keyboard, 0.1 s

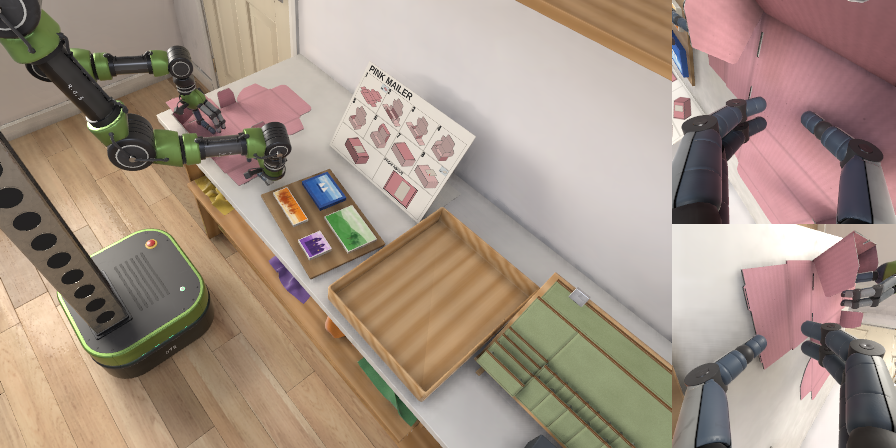R -205 1035 994, -48 64 60, -40 -77 50, 35, tips 0 -27 145, 12 26 146, -12 25 147. L -362 1055 1180, 56 76 -34, -64 66 40, 35, tips 0 26 145, 12 -26 146, -12 -25 147. Base. Camera 1089, 3 80 60, 100 -4 0

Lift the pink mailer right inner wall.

R> a1 f8 w1 x1 L> z29
